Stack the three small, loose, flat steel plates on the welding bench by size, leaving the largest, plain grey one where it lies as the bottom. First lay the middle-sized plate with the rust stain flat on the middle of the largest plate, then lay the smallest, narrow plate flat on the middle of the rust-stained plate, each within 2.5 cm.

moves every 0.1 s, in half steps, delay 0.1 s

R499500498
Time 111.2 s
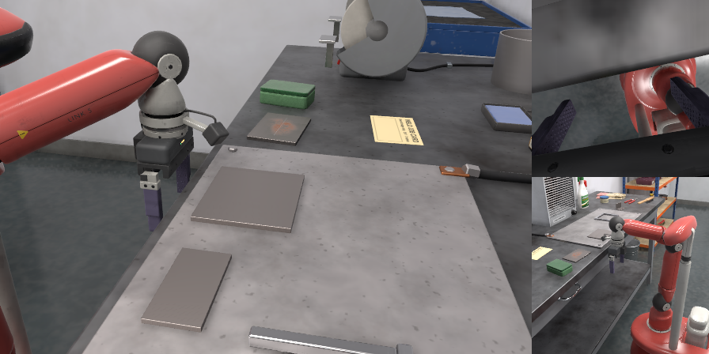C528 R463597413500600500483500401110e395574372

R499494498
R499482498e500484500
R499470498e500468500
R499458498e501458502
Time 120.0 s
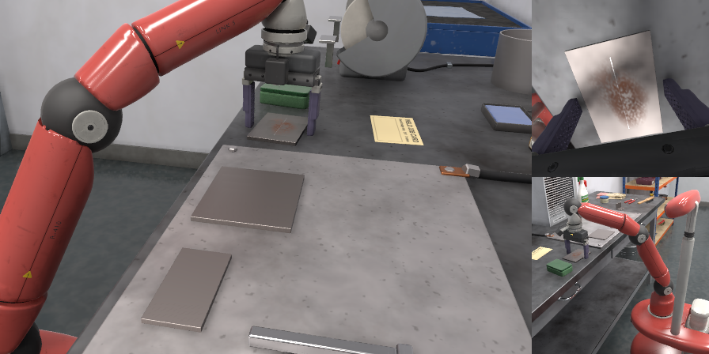C528 R505572440500600500596500473095e438554400

R497502499
hold
R497498499
hold
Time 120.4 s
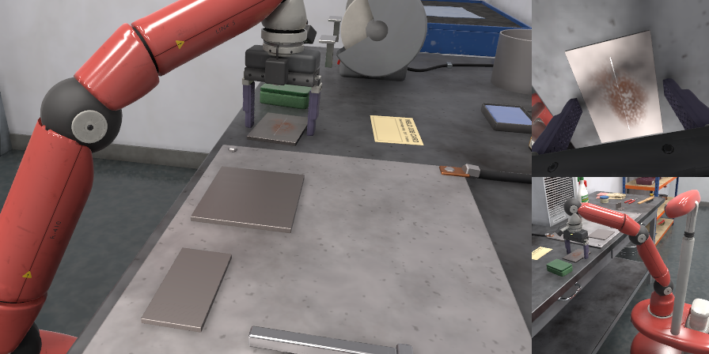C528 R505572440500600500596500473095e438554400

hold
hold
hold
hold
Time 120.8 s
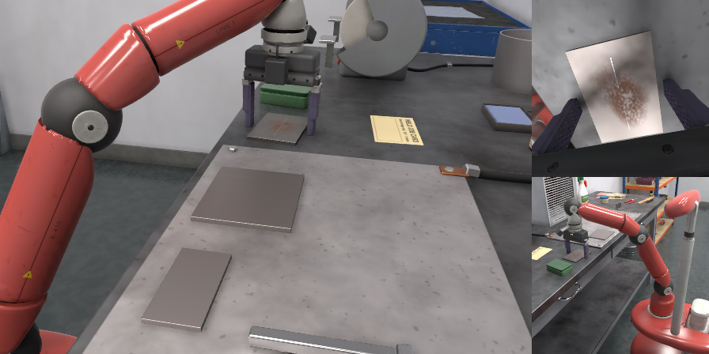C528 R505572440500600500596500473095e438554400

R499498498500500500493
hold
hold
hold
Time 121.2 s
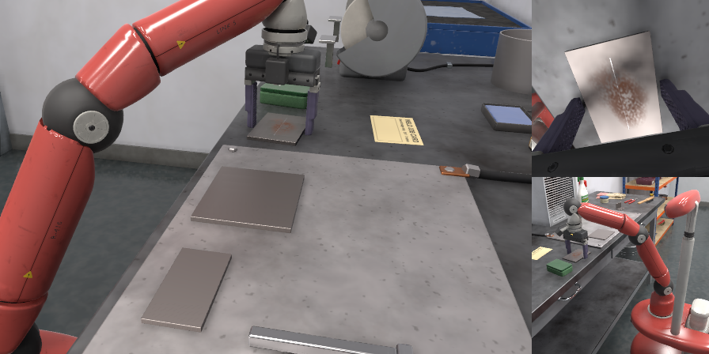C528 R505572440500600500596500473088e439554400

R497498497500500500460
R497498497500500500460
R497498499500500500490
R497498499500500500490
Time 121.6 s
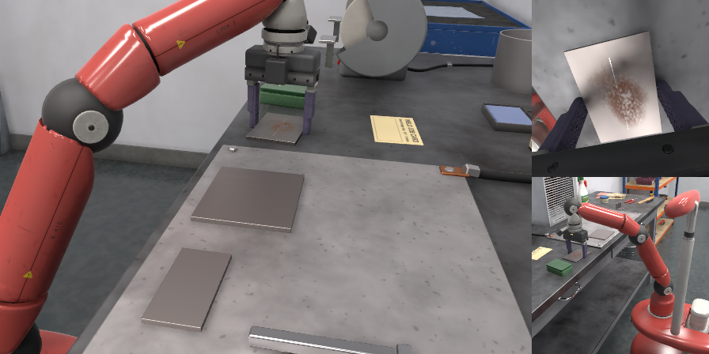C528 R505572440500600500596500473080e439554400

R497498499500500500490
hold
hold
hold
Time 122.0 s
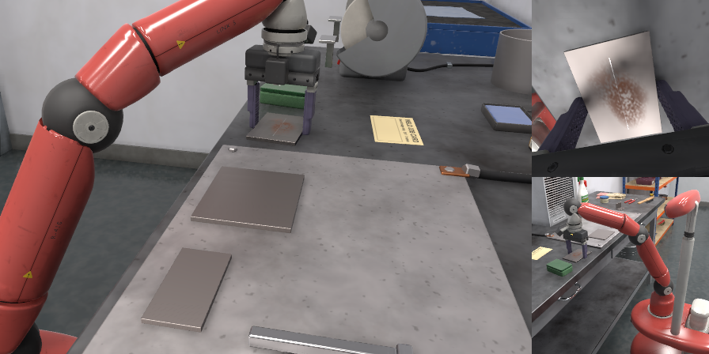C528 R505572440500600500596500473080e439554400

hold
R497494497
R496490495
R497484493
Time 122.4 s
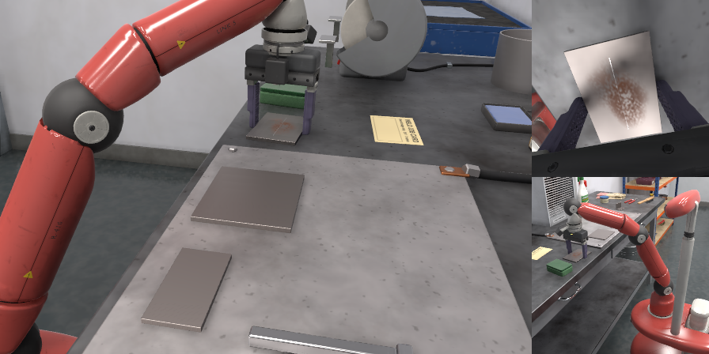C528 R505572440500600499596500473080e439554400

R495482489
R494482485
R492480482
R490482478
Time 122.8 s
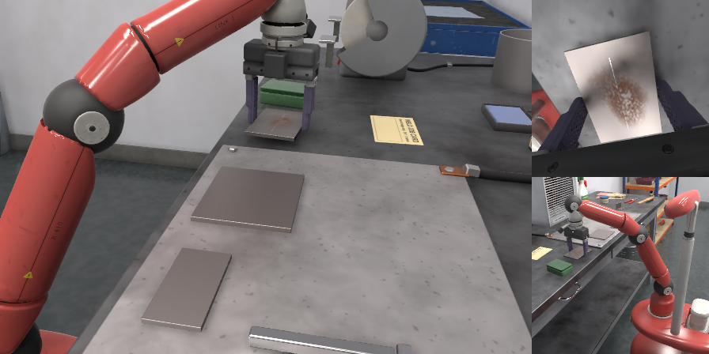C528 R504569438500600500596500473080e439554400

R492488477
R494492481
R494494487
hold
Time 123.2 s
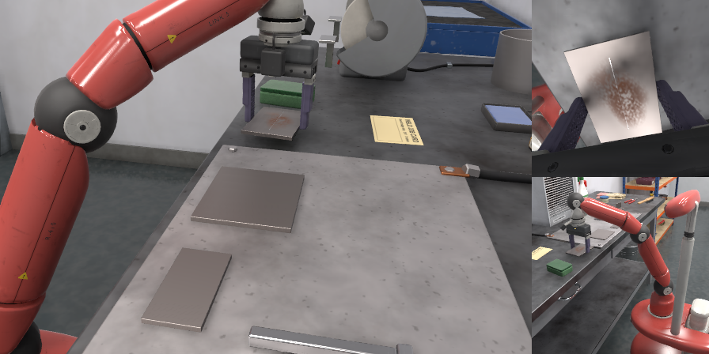C528 R503568434500600500596500473080e437553398

R497496497
hold
hold
R498494495
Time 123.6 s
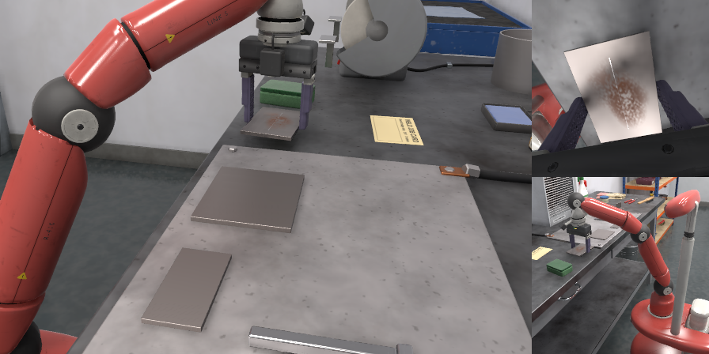C528 R503568433500600500596500473080e437553398

R496494491
R494492485
R493490479
R493490470502498499500
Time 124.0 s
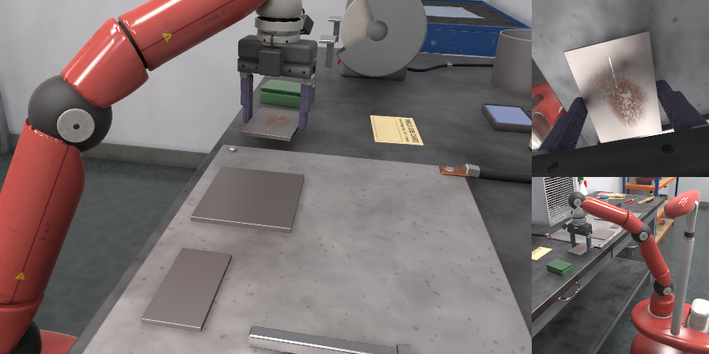C528 R503567431500600500596500473080e436552397

R492488466
R492486462
R492486458499498498500
R491488454
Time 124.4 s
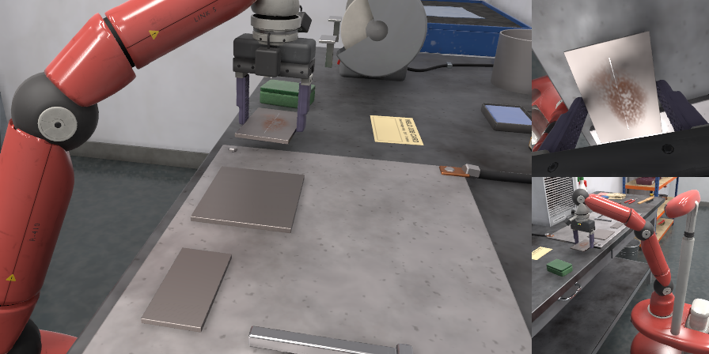C528 R502565425500600500597500474080e433551393

R492488451500498500500
R493488449500498500500
R492490447500496500500
R491490445
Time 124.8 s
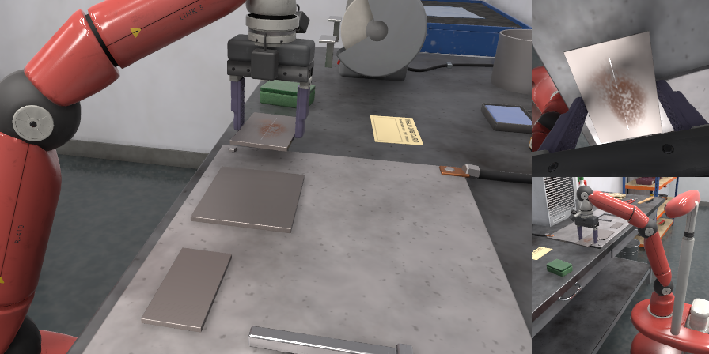C528 R500563413500600500597500476080e429549389

R492492442500498500500
R492494442500498500500
R492494442500496500500
R492494442
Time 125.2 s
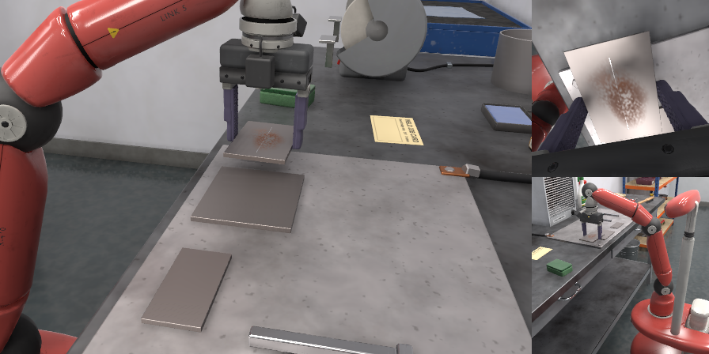C528 R499563401500600500598500479080e425547385

R491496445500498500500
R492496447499498498500
R493498449499498498500
R492500451500498500500
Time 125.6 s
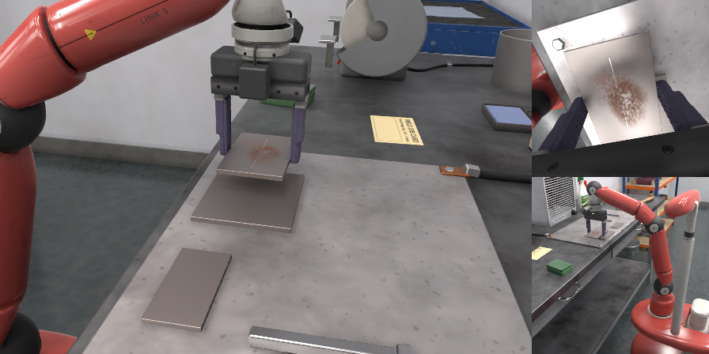C528 R498563390501600500598499481080e422547382

R493502453500498500500
R493502459500498500500
R494504466500498500500
R496504471500498500500
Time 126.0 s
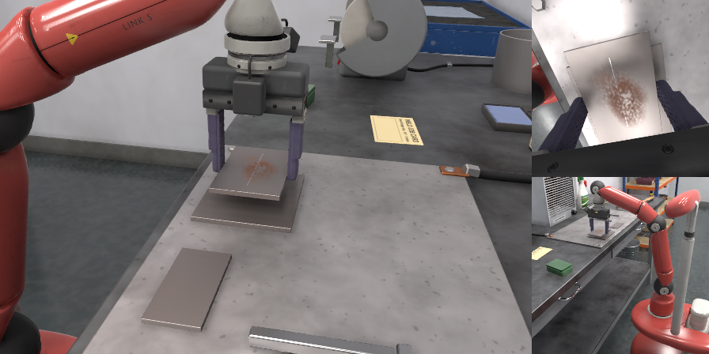C528 R497564380500600500598500482080e419546380

R496502476
R495500483
R495498489
hold
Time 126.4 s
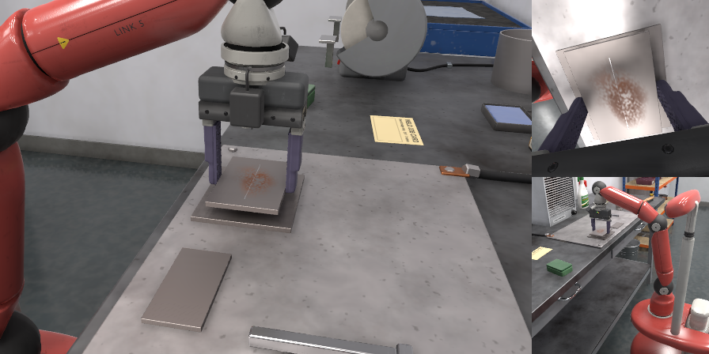C528 R496565376500600500599500483080e418546379

hold
hold
R497498499500498500500
R499502498
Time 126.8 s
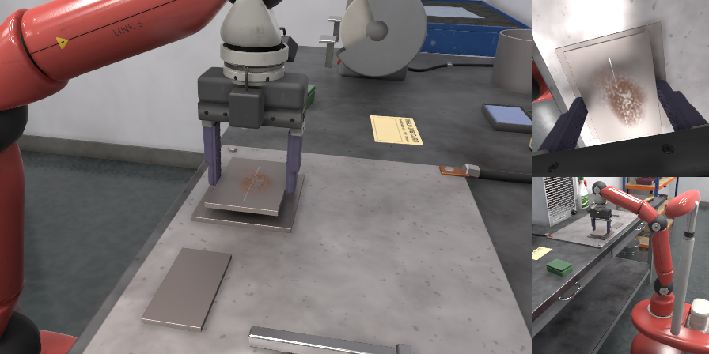C528 R496565376500600500599500483080e418546379

R499506498
R497506499
R497502499
R497500499
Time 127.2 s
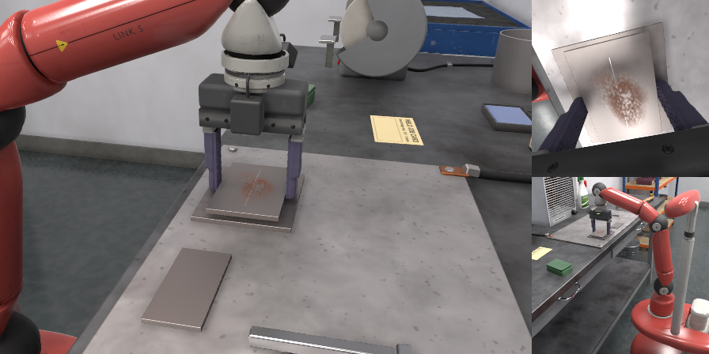C528 R496567376500600500599500484080e417546379

hold
R497500499
hold
R497500499
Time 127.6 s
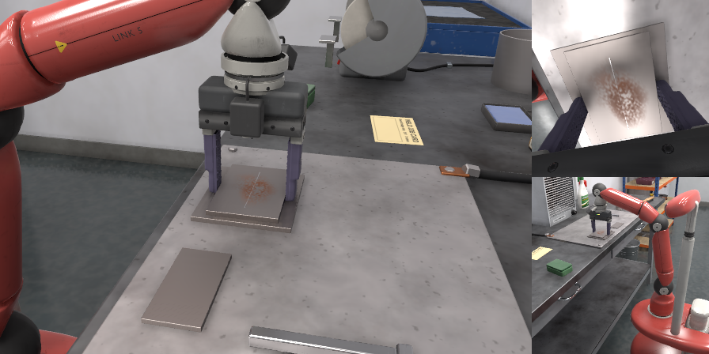C528 R496568376500600500599500484080e417546379

R499500498500500500500
R499502498
R499496498
hold
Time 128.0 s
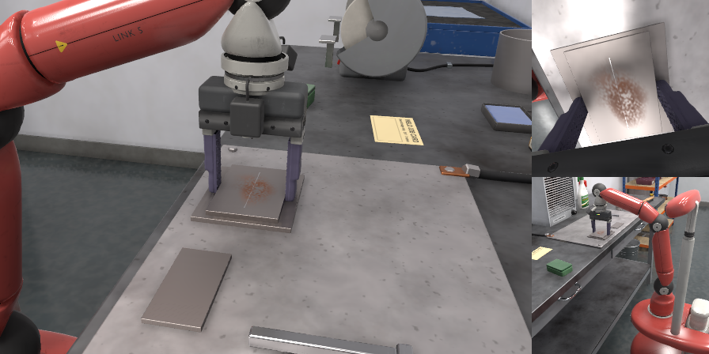C528 R496568376500600500599500484080e417546379

R497496499
hold
hold
hold
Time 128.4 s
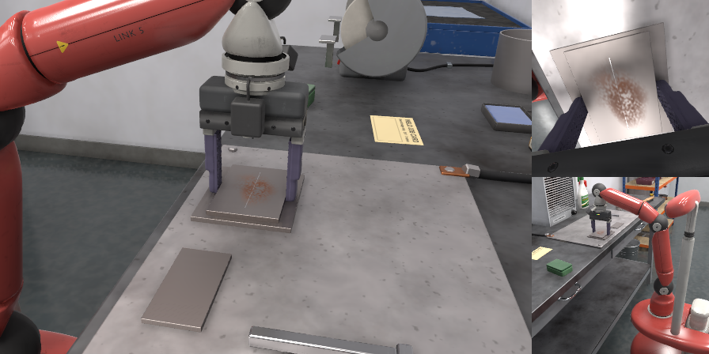C528 R496568376500600500599500484080e417546379

hold
hold
R497498499
hold
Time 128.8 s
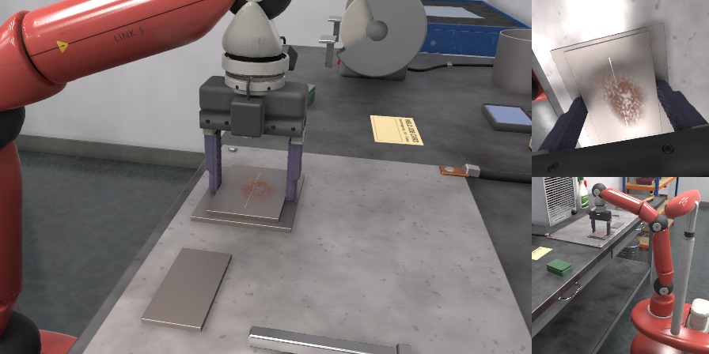C528 R496568376500600500599500484080e417546379

hold
hold
hold
R499500498500500500514
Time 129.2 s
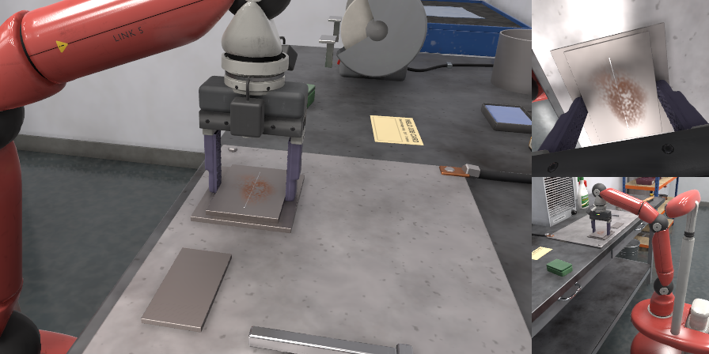C528 R496568376500600500599500484080e417546379

hold
hold
hold
hold
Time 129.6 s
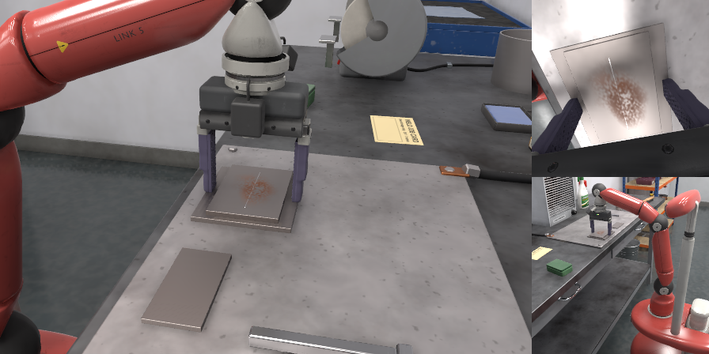C528 R496568376500600500599500484094e417546379

hold
hold
hold
R497502499
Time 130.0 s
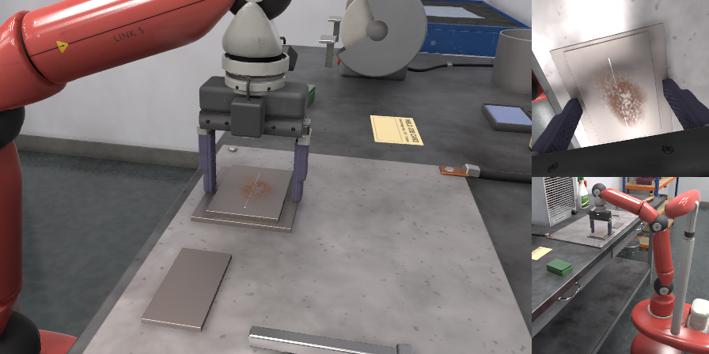C528 R496568376500600500599500484094e417546379

hold
hold
R497498497
R498492496
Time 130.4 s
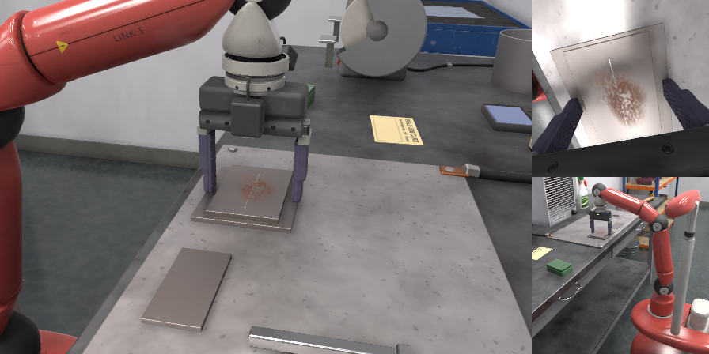C528 R496568376500600500599500484094e417546379

R497486493
R495482489
R494482481
R492484473
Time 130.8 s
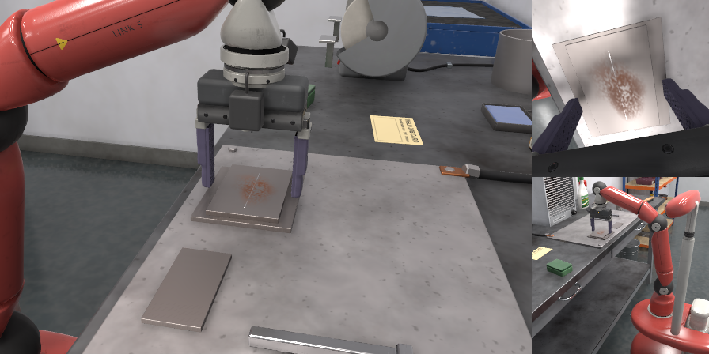C528 R496566375500600500599500484094e418546379

R490488463
R487492455
R485496452
R484498453
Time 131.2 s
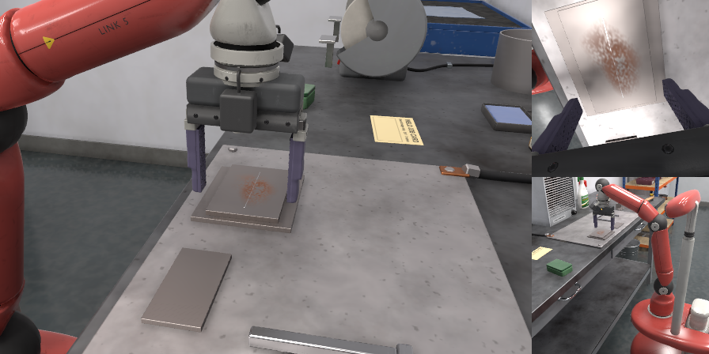C528 R494563366500600500599500484094e418546378

R485498450
R484498448500500500494
R484498448
R482498449500500500495
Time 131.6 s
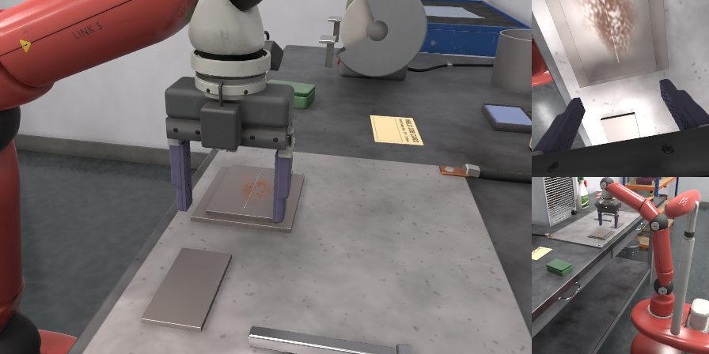C528 R491563355500600500599500484088e417546376

R483498451
R483500451499500498495
R484504454
R486506458500500500495
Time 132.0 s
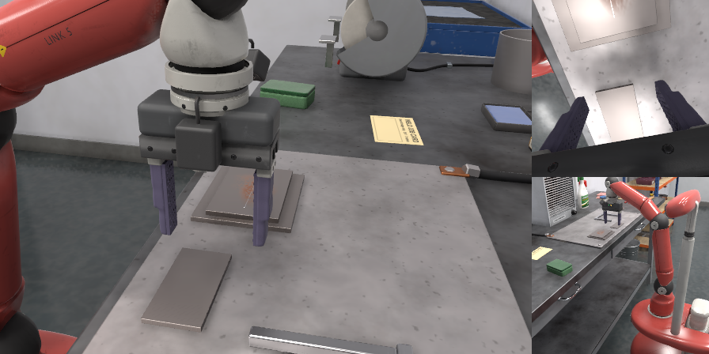C528 R488563345501600500599499484078e417546375

R488510464
R488512468
R488510473
R490508478
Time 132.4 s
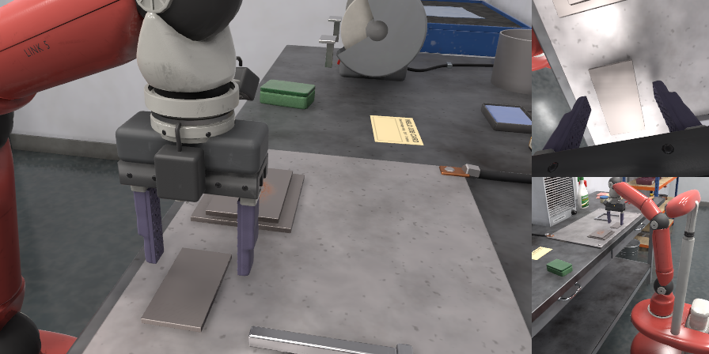C528 R486565338500600500599500484073e416546373

R494508485
R496504491
R498500495
hold
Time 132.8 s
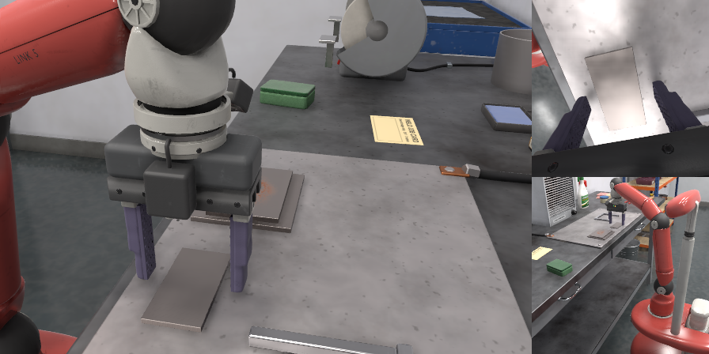C528 R485567335500600500599500484073e416546373

hold
hold
hold
hold
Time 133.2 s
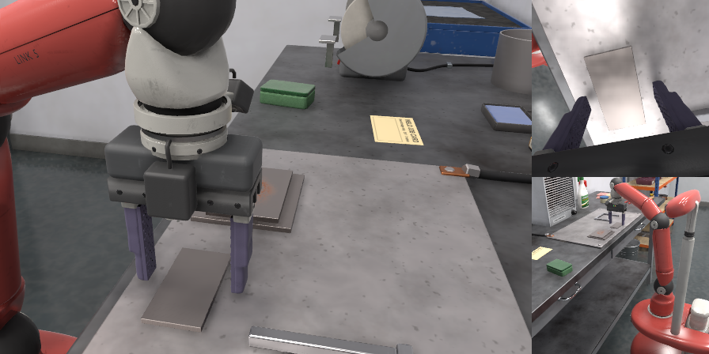C528 R485567334500600500599500484073e416546373

R496498502
hold
hold
hold
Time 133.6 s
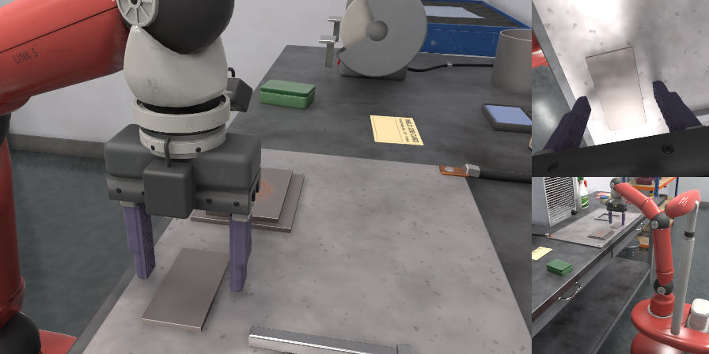C528 R484567335500600500599500484073e416546373

R497500499500500500492
R497502499
R496504500
R496506500
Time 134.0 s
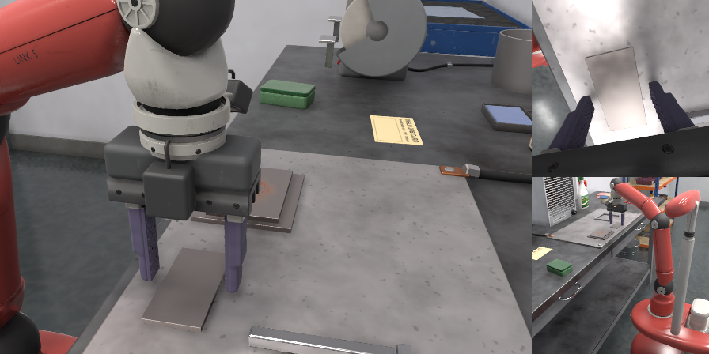C528 R484567335500600500599500484065e416546373

R496506500
R497504499
hold
R497500499
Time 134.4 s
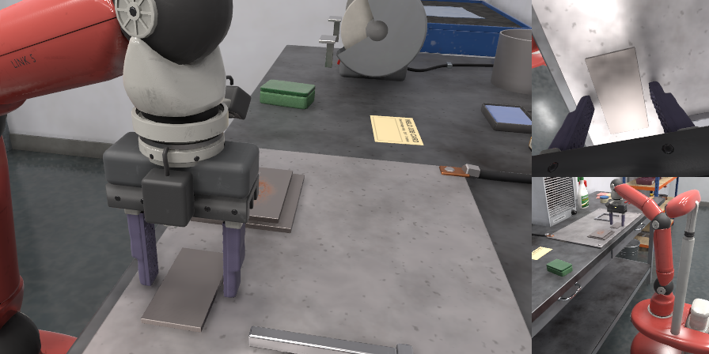C528 R484569335500600500599500484065e414545373

R497502499
hold
R498500501
R498500501
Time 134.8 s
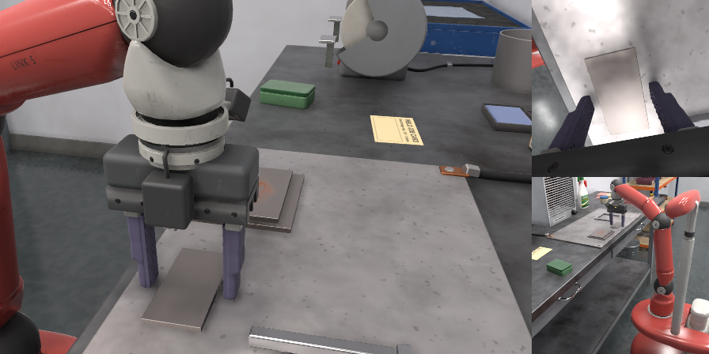C528 R484569335500600500599500484065e414545373

R497502499
hold
R497498499
hold
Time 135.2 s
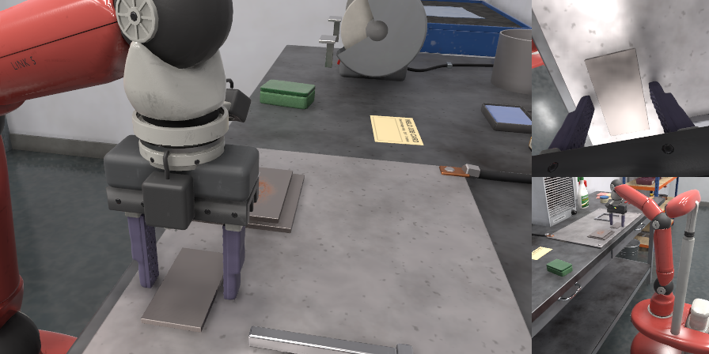C528 R484569335500600500599500484065e414545373

hold
hold
hold
hold
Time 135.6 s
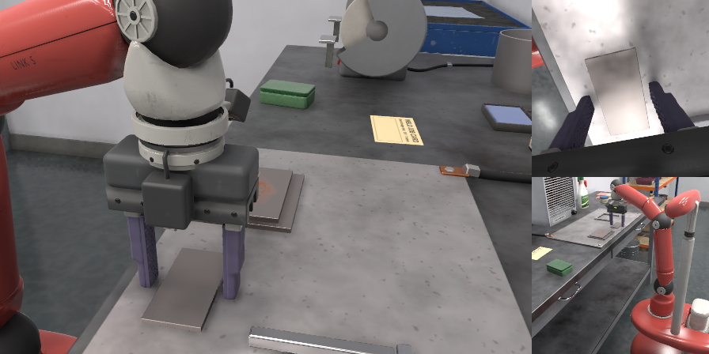C528 R484569335500600500599500484065e414545373

R497498499500500500493
hold
hold
R498498501500500500460
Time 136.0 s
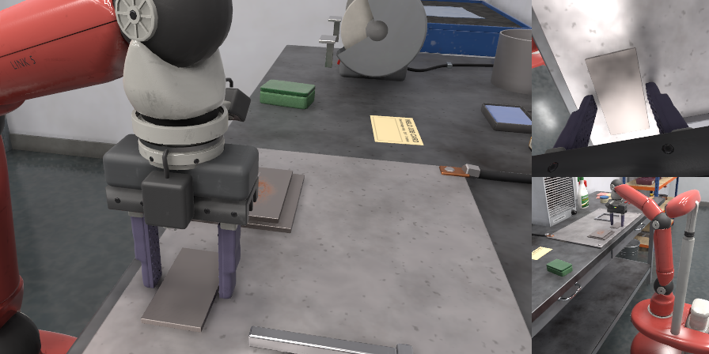C528 R484569335500600500599500484058e414545373

R498498501500500500460
R497500499500500500490
R497500499500500500490
R497498499500500500490
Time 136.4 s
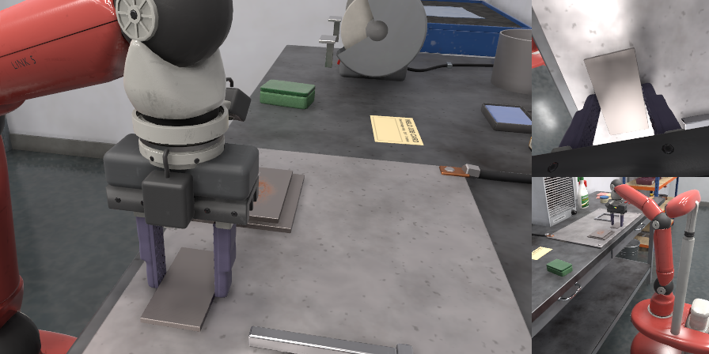C528 R484569335500600500599500484050e414545373

hold
hold
hold
hold
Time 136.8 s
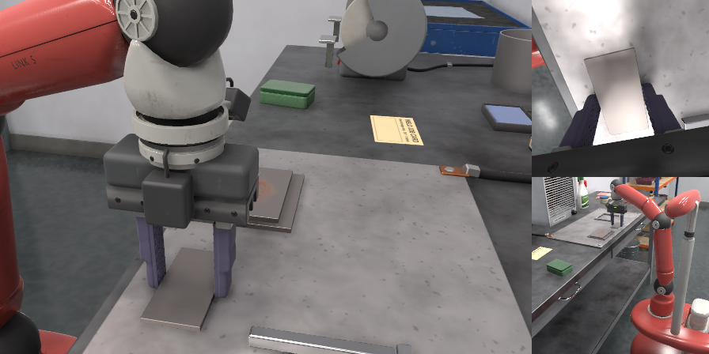C528 R484569335500600500599500484050e414545373

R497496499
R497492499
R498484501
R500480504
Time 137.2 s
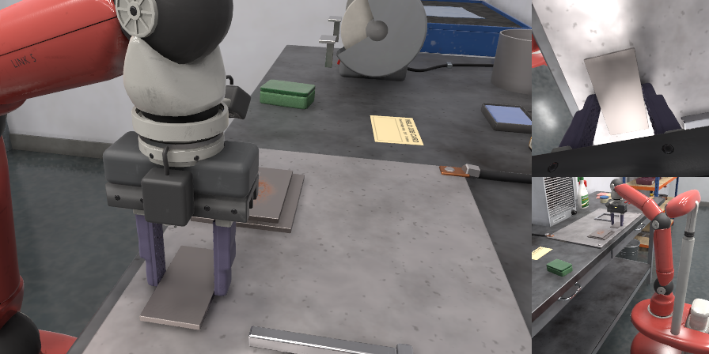C528 R484568335500600500599500484050e414545373

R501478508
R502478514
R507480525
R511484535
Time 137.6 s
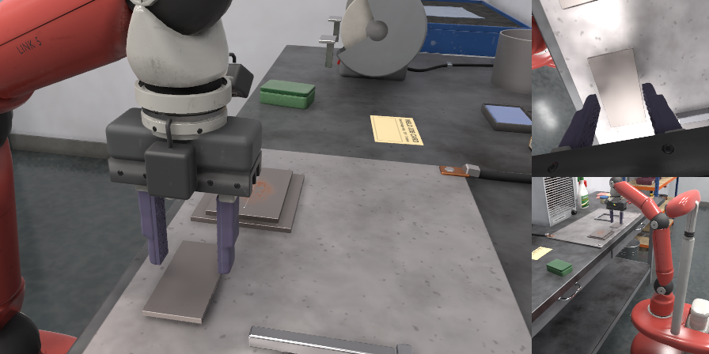C528 R485564337500600500599500484050e416546373

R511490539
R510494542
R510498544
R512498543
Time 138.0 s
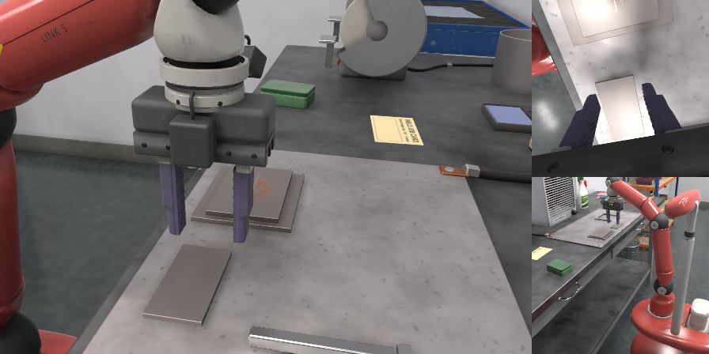C528 R487562346500600500599500484050e417546374

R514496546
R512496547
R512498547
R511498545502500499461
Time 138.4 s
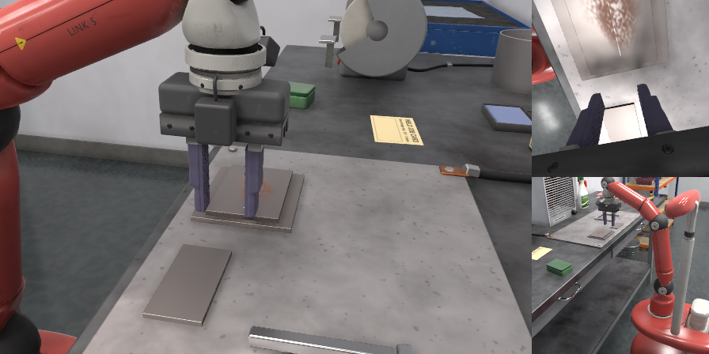C528 R490562355500600500599500484040e417546376

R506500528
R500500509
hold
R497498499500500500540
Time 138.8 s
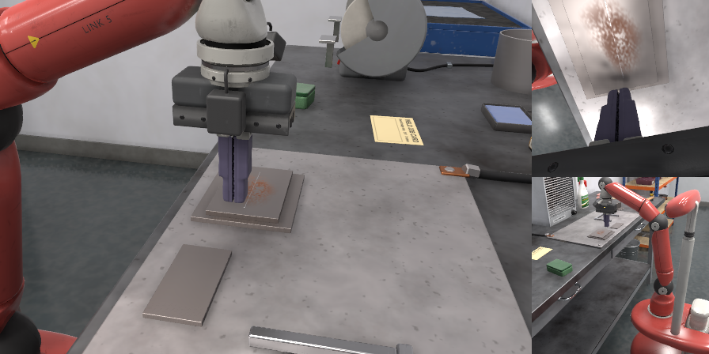C528 R492562362500600500599500484000e418546377

R498498495500500500540
R496500491500500500540
R493500484500500500540
R489500474500500500537
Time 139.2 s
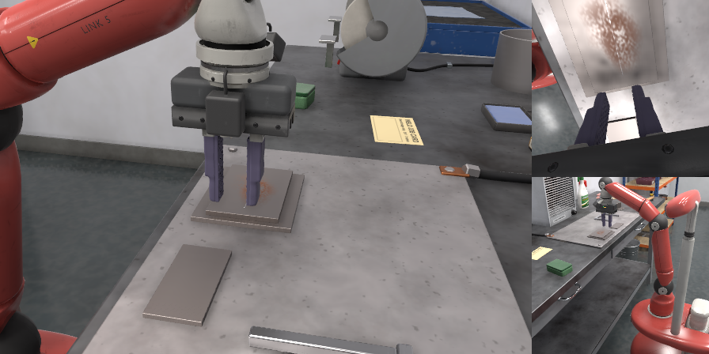C528 R492562361500600500599500484035e418546377

R487500466
R485500461
R484502459
R483502455
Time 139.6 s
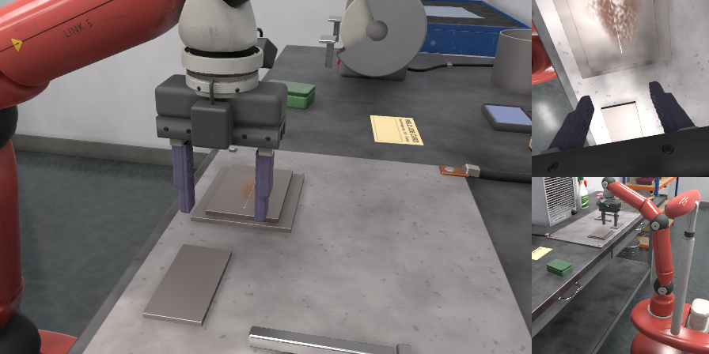C528 R489562354500600500599500484065e417546376

R484502454
R484504454
R484508459
R486512463
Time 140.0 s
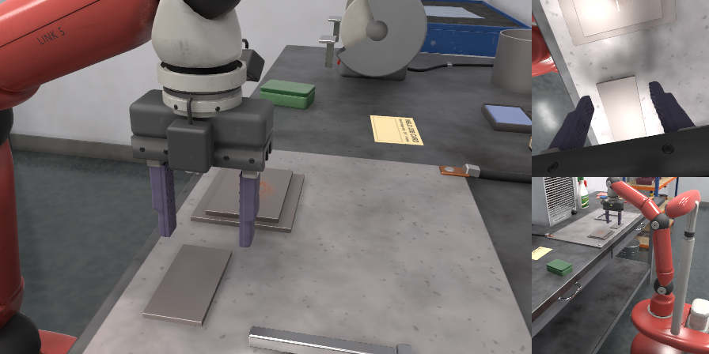C528 R487563345500600500599500484065e416546374

R487514466499500498500
R490514472
R490512478
R494508485
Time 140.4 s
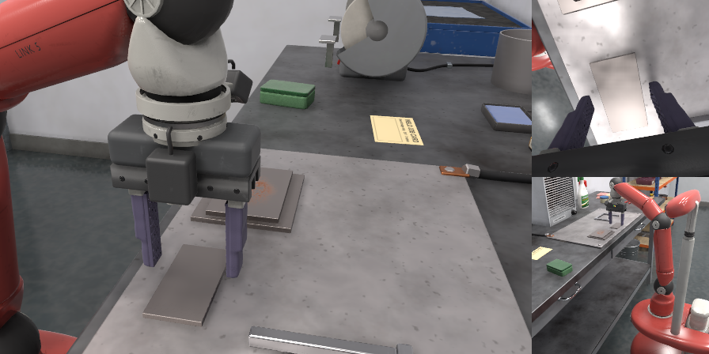C528 R484566338500600500599500484065e414545374

R494504492
hold
hold
R499498498500500500494
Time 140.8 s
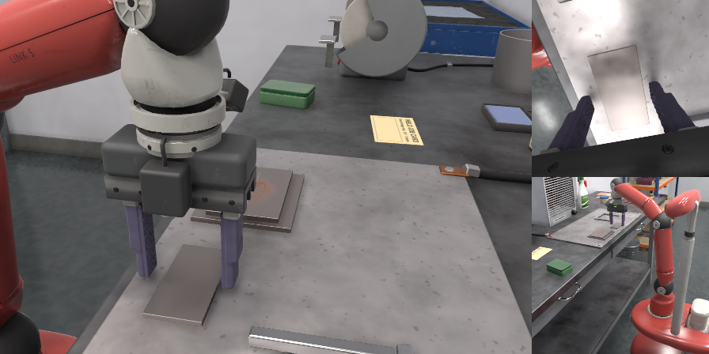C528 R483568336500600500599500484065e414545374

R499502498
R500506500500502500500
R498506501
R498504501
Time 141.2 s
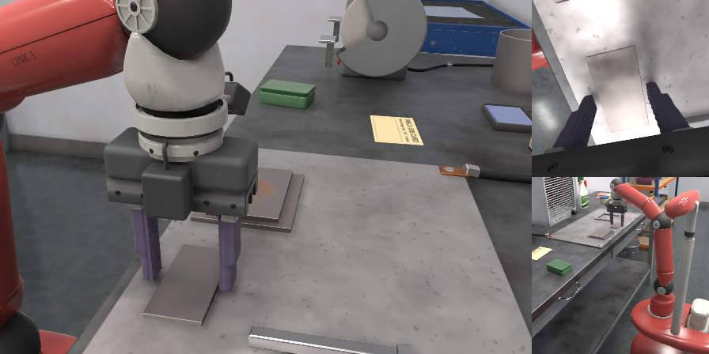C528 R484568336500600500599500483059e414545374

R497502499
R497502499
R497502499
hold
